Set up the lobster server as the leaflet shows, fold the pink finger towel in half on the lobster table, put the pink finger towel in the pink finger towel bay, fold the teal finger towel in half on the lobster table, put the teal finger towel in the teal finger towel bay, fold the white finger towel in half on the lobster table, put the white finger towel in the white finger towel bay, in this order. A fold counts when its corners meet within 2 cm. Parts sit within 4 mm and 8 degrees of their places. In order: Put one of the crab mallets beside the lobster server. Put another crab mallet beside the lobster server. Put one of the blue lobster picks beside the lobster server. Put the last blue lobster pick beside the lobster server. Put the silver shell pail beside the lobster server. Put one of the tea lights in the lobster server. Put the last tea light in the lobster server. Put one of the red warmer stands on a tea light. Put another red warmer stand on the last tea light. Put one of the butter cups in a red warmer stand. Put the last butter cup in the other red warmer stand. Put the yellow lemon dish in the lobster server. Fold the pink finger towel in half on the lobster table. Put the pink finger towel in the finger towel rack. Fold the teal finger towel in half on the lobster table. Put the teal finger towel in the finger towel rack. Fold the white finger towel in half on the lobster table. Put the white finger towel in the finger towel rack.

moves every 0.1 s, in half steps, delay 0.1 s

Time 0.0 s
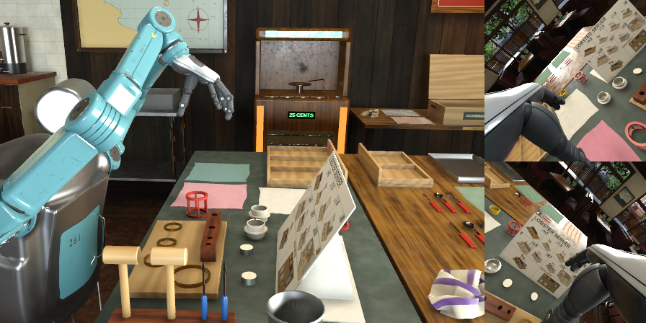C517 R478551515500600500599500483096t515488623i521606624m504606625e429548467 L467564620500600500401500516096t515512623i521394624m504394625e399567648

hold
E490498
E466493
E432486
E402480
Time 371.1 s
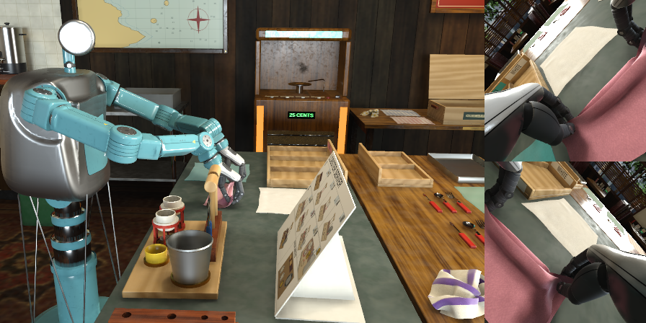C517 R489646616493600499600507500001t516547621i521562624m504564624e414584567 L492646664494600502401493511000t516457622i521442625m504442624e420594718

hold
Rt500503499i500495499m500499500 L499502502t501495498i499506498m500500499
Rt499490502i500503500m500505501 Lt500507501i499496500m500493501
Rt499475503i500511501m500510501 L500500500t499521502i500485501m500484501
Rt499471503i500515501m500512501 Lt499525502i500481501m500483501
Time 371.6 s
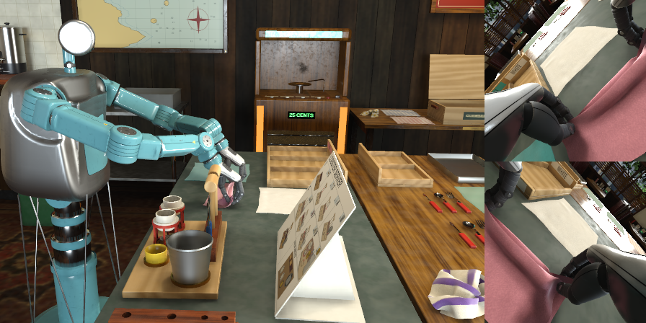C517 R489646616493600499600507500007t516543622i521563624m504567624e414584567 L492646664494600502401494511006t516460622i521441624m504438624e420594718

hold
hold
hold
hold
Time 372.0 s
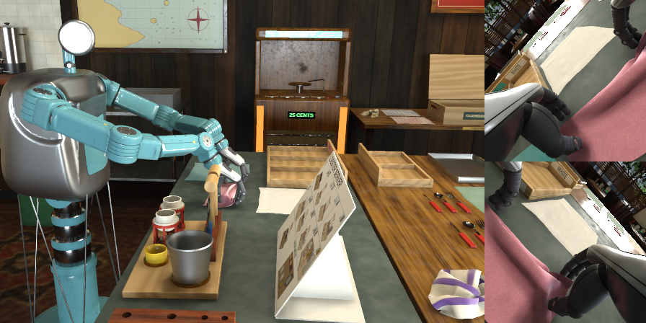C517 R489646616493600499600507500044t515518625i521577625m504577625e414584567 L492646664494600502401494511044t515482624i521423625m504424625e420594718

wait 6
R500498500
R500496500 L500496500
R500490500 L500490500
R500484500 L500484500
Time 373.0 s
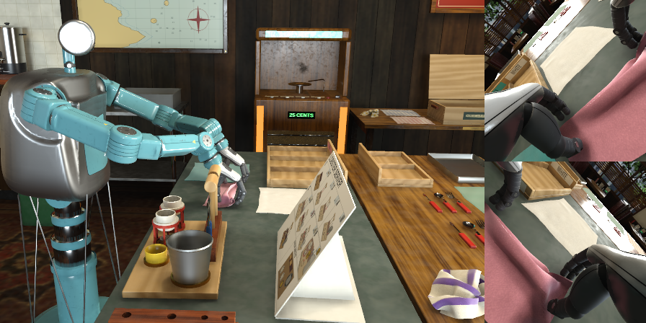C517 R489645616493600499600507500045t515517625i521577625m504577625e415584567 L492646664494600502401494511045t514483624i521423625m504423625e420594719

R500476500e504482495 L500478500
R500470500 L500472500
R501468498 L500468500
R500472500 L500470500
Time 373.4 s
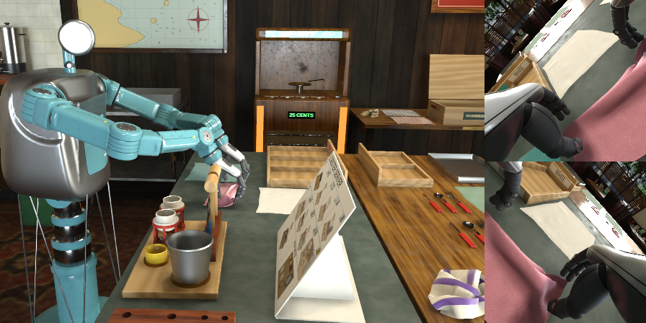C517 R489640616493600499600507500045t515517625i521577625m504577625e415581566 L492640664494600502401494511045t514483624i521423625m504423625e421592719

R500476500 L500474500
R500482500 L500480500
R500488500 L500488500
L500496500499500502500
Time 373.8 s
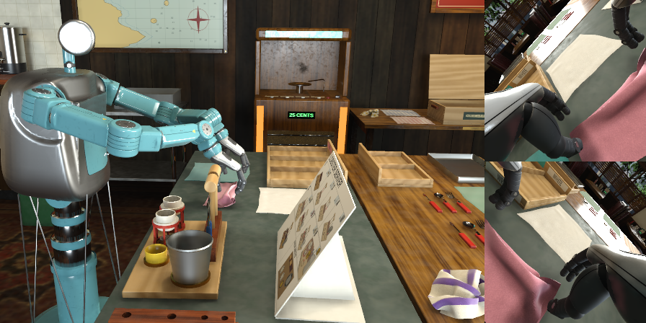C517 R489635616493600499600507500045t515517625i521577625m504577625e415579565 L492635664494600502401494511045t514483624i521423625m504423625e421590720

R500498500 L500500500
hold
hold
R495500503t500495500i500505500m500505500 L496502501501500498500t501505500i500495500m500495500
R489502507501502498500 L491504503501500496500
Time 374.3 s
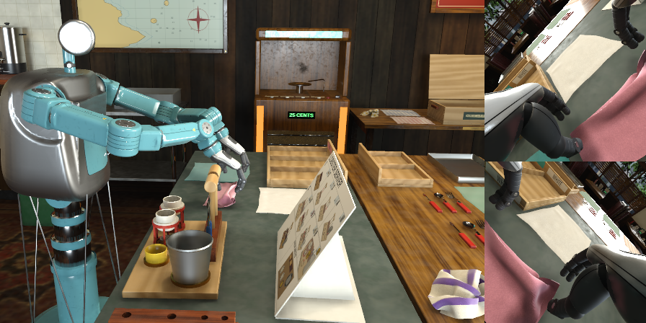C517 R488635616493600499600507500045t515517625i521577625m504577625e415579565 L492635664493600502401493511045t515483624i521423625m504423625e421590720

R482504511499502496500 L484506505500502494500
R477506514500502494500 L481510507500502494500
R473506513500502494500 L479512506499502491500
R473508513500502494500 L481512507498502493500e489510528
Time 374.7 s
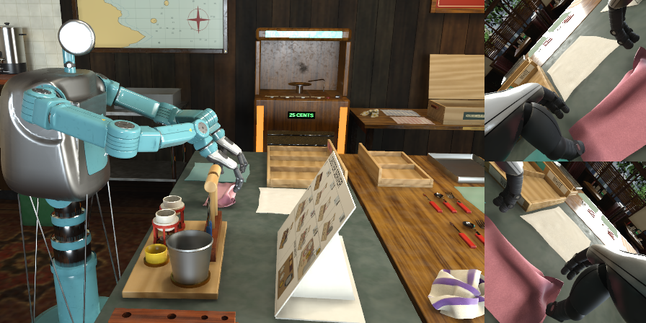C517 R485636619497600499600503499054t515512625i521582625m504582625e414580563 L489637665498600502401498512055t515488624i521418625m504419625e419594725

R475510513500500494500 L484514505500502494500
R478514512500500494500 L487518502499502496500
R485520508 L491522501
R492526506e499508502 L496522501501502498500
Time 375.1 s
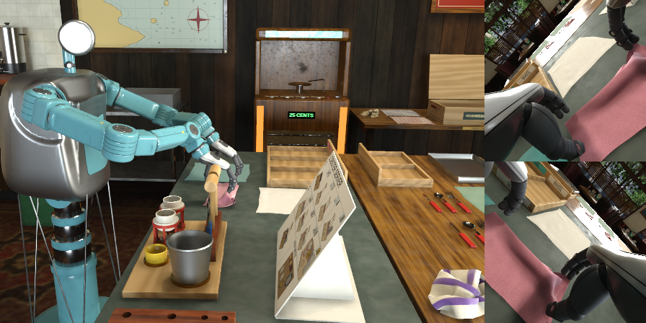C517 R480638621502600499600498498054t515512625i521582625m504582625e413583562 L486640666502600502401502513055t515488624i521418625m504419625e417596728

R497530503e501508504 L499522502
R498530499500502500500 L499524502500500500500
R498524499 L500520500
R500520500 L499516498
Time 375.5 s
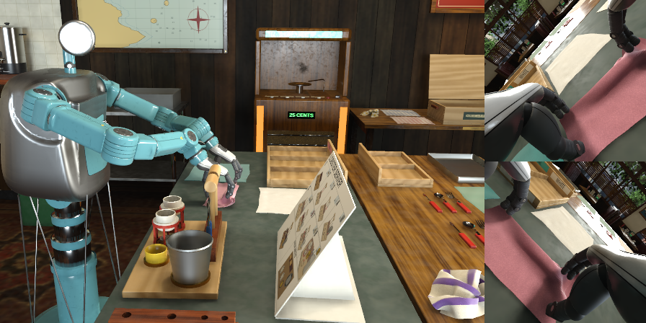C517 R479644622502600499600498497054t515512625i521582625m504582625e413585562 L486645667503600502401502513055t515488624i521418625m504419625e416598728

R500516500 L501512498
R500510500 L502510501
R500506500
hold
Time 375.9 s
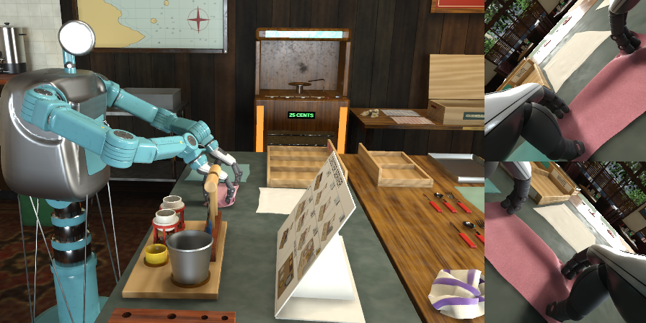C517 R479647622502600499600498497054t515512625i521582625m504582625e412587563 L486647666503600502401503513055t515488624i521418625m504419625e416599728

hold
hold
L500502500
R500504500 L500504500
R500506500 L500506500
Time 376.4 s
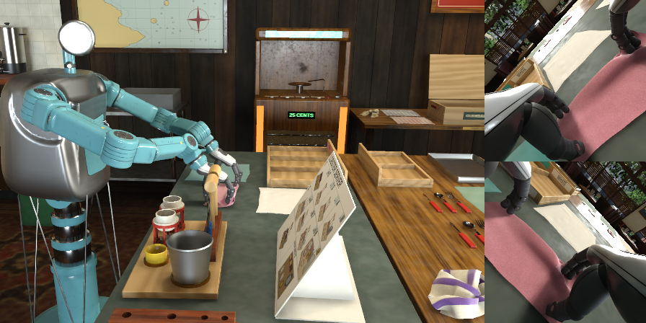C517 R479647622502600499600498497054t515512625i521582625m504582625e412587563 L486648666503600502401503514055t515488624i521418625m504418625e416599728

R500508500 L500508500
R500508500 L500508500
L499508502
L499510502
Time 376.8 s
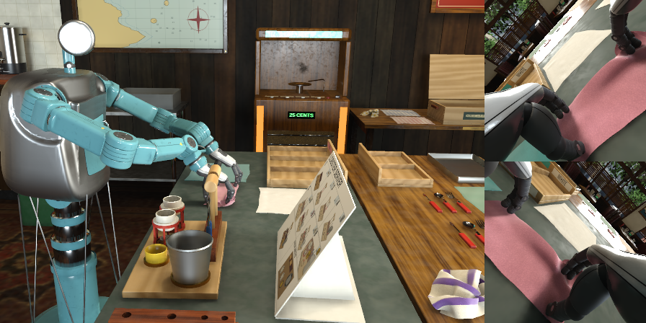C517 R479648622502600499600498497054t515512625i521582625m504582625e412587563 L486648666503600502401503514055t515488624i521418625m504419625e416599728

R500506500 Lt500500501m501499501
Rt501499500
hold
L500510500
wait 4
R500506500499500502500 L498508501
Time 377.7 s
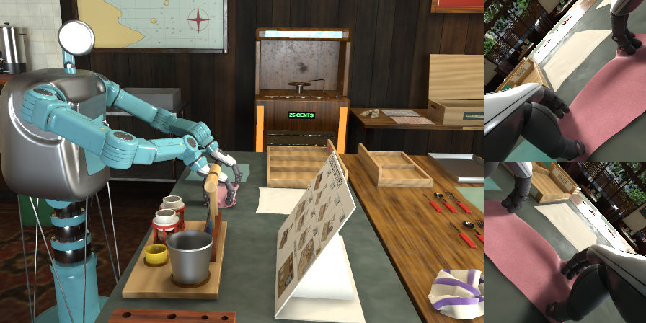C517 R479648622501600499600499497054t515512624i521582625m504582625e412587563 L486648666503600502401503513055t515488625i521418625m504419625e416599727

Lm500498500
R502508501 Lt499501499
Rt501499500 L500508500
hold
hold
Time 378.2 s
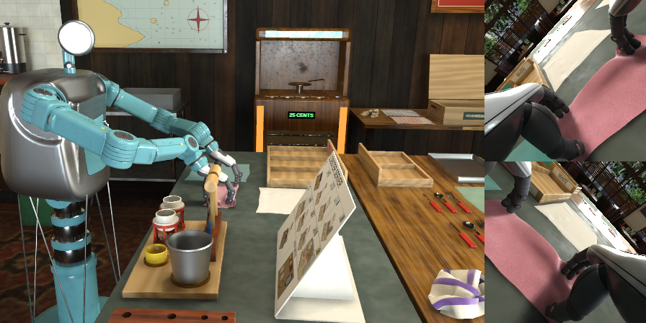C517 R479648622501600499600499497055t515511624i521581625m504581625e412587564 L486648666503600502401503513055t515488624i521418625m504418625e416599727

Lm500499501
Rt502500500m499500501
Rt501505500i500495500m500496500 Lt500495501i500505500m500504501
Rm500495500 L499508502m500505500
Ri500495500m500495500 Li500505500m500505500
Ri500495500m500495500 L499510502t500495500i500505500m500506500
Rt501505500i500495500m500495500 Li500505500
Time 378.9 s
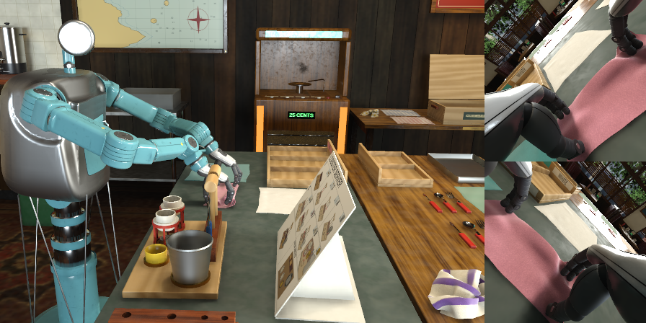C517 R479648622501600499600499498050t514512624i521578626m504577625e412587564 L486648666503600502401503514049t515486625i521423625m504421626e416599728

Rt501501500i500495500m500495500 Li500505500m500506500
Ri500494500m500495500 Lt500495500i500505500
R499508498i500494500m500495500 Li500506500m500506500
R499508498499500502500i500494500m500495500 L499508502t500494500i500506500m500506500
